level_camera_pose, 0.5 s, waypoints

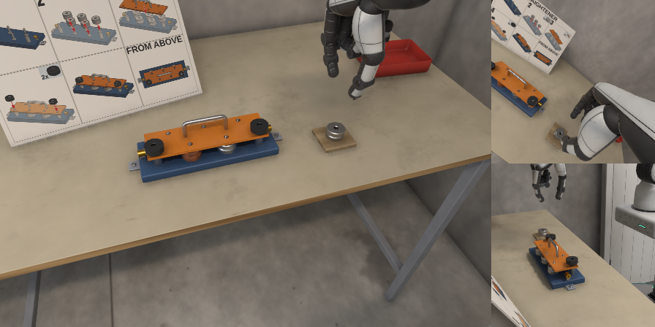R 166 334 527, 1 100 0, -36 1 93, 27, tips 22 32 176, 22 99 177, 9 62 104, -14 57 92, -30 55 84. Camera 507, 0 72 70, 100 0 0
R541584382501600500464501593027t500500500i500500500m500500500r500500500l500500500

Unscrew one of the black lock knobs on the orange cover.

R511589382500600500464500593034t499496501i499506500m500500502r500500501
